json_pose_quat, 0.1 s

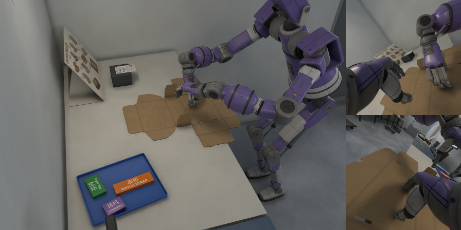R 541 -69 17, 1 -1 -100, 7 100 -1, 63, tips 15 8 124, 21 85 125, 4 86 125, -12 86 122. L 619 47 123, 22 -31 -92, -54 75 -38, 55, tips 15 -12 125, 21 -82 126, 4 -82 125, -12 -83 122. Base. Camera 1015 1231 1063, -21 -74 -64, -96 27 0
{"right": {"position": [0.541, -0.069, 0.017], "rotation": [0.003, 0.036, 0.999, -0.004], "gripper": 0.063, "thumb": [0.015, 0.008, 0.124], "index": [0.021, 0.085, 0.125], "middle": [0.004, 0.086, 0.125], "ring": [-0.012, 0.086, 0.122]}, "left": {"position": [0.619, 0.047, 0.123], "rotation": [0.060, -0.298, 0.935, -0.185], "gripper": 0.055, "thumb": [0.015, -0.012, 0.125], "index": [0.021, -0.082, 0.126], "middle": [0.004, -0.082, 0.125], "ring": [-0.012, -0.083, 0.122]}, "base": [0.000, 0.000, 0.000]}

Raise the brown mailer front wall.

{"right": {"position": [0.541, -0.071, 0.008], "rotation": [0.001, 0.039, 0.999, -0.018], "gripper": 0.064, "index": [0.021, 0.083, 0.125], "middle": [0.002, 0.090, 0.127], "ring": [-0.012, 0.087, 0.122]}, "left": {"position": [0.621, 0.047, 0.121], "rotation": [0.059, -0.299, 0.935, -0.184], "index": [0.021, -0.082, 0.125], "ring": [-0.012, -0.082, 0.122]}}
